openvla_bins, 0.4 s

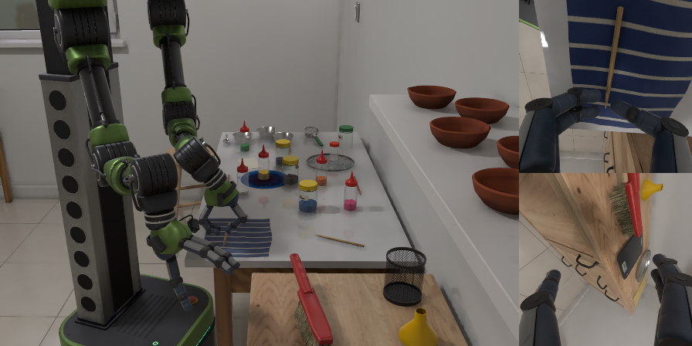R -100 214 1039, 64 76 -14, 61 -61 -51, 126, tips 0 -75 146, 12 74 147, -12 74 147. L -99 163 1474, 1 93 37, 100 0 -3, 12, tips 0 15 129, 12 -14 131, -12 -14 131. Base. Camera 728, -1 -93 -37

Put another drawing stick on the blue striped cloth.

128 128 128 128 128 128 255 128 128 128 128 128 128 128 128 128 119 117 150 128 130 129 28 128 128 128 128 127 128 128 128 128 128 128 128
